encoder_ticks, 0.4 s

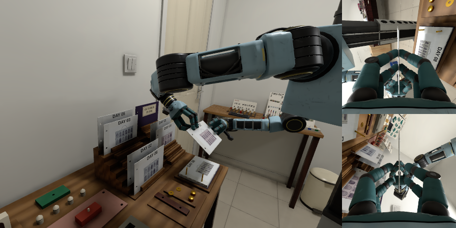R joints 19 5 -36 65 114 -78 -136, 374 112 185, -29 95 11, -49 -24 83, 22, tips 19 -19 131, 19 20 131, -19 19 131, -19 -20 131. L joints 70 49 -88 77 -56 107 55, 366 231 214, -74 -35 -57, 52 24 -82, 0, tips 19 4 130, 19 -7 130, -19 -6 130, -19 5 131. Torso joints 812. Base. Camera -101 684 454, 78 -56 -28, -56 -83 8
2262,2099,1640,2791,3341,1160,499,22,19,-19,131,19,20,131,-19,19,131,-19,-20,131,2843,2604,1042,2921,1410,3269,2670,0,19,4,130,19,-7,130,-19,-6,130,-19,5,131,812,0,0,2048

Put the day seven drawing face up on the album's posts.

2262,2096,1639,2791,3338,1163,501,5,19,-8,131,19,11,131,-19,13,131,-19,-11,131,2843,2604,1042,2921,1411,3269,2670,0,19,-23,110,19,33,93,-19,36,93,-19,-37,91,812,0,0,2048
